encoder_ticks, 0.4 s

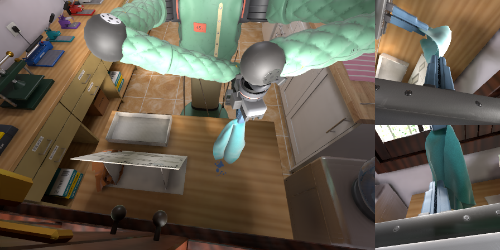R joints 108 6 -116 126 23 -107 -55, 656 149 322, 99 0 -17, 0 -100 0, 2. L joints 115 41 -102 110 109 -88 -8, 708 128 409, 0 0 -100, 97 26 0, 2. Torso joints 724. Base. Camera 1025 19 868, -52 -10 -85, -11 99 -5
3279,2114,730,3476,2307,836,1419,2,3356,2514,887,3300,3285,1045,1955,2,724,0,0,2048

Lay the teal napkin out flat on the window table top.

3279,2114,730,3476,2307,836,1419,0,3355,2514,887,3300,3284,1046,1956,28,724,0,0,2048
